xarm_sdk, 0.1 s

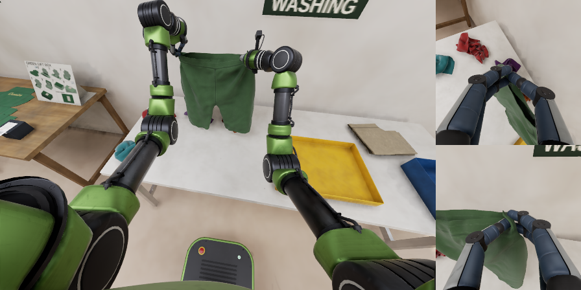R 825 -25 514, 95 16 -27, 19 -98 7, 0, tips 0 -1 143, 12 7 148, -12 12 143. L 839 298 511, 55 28 -78, 72 -64 27, 0, tips 0 8 145, 12 -3 148, -12 -4 147. Base. Head 8 52. Camera 111 11 789, 61 9 -79, 14 -99 0
right.set_servo_cartesian([824.6, -25.3, 513.8, 165.7, -73.5, 24.5])
right.set_gripper_position(0)
right.move_thumb(0.0, -1.3, 143.2)
right.move_index(11.5, 6.8, 148.3)
right.move_middle(-11.5, 11.9, 143.2)
left.set_servo_cartesian([839.3, 298.2, 511.4, 160.9, -33.9, 59.1])
left.set_gripper_position(0)
left.move_thumb(0.0, 8.3, 145.0)
left.move_index(11.5, -3.2, 147.8)
left.move_middle(-11.5, -4.5, 146.7)
base.move(0.0, 0.0, 0.0)
head.move(8.0, 52.0)

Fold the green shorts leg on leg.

right.set_servo_cartesian([824.4, -25.5, 514.1, 165.7, -73.4, 24.5])
right.move_thumb(0.0, 24.6, 125.5)
right.move_index(11.5, -24.1, 131.1)
right.move_middle(-11.5, -0.1, 138.2)
left.set_servo_cartesian([839.1, 298.1, 511.8, 160.8, -33.9, 59.2])
left.move_thumb(0.0, -7.3, 137.6)
left.move_index(11.5, 11.6, 140.8)
left.move_middle(-11.5, 7.5, 141.4)
base.move(-0.1, 0.1, 0.0)
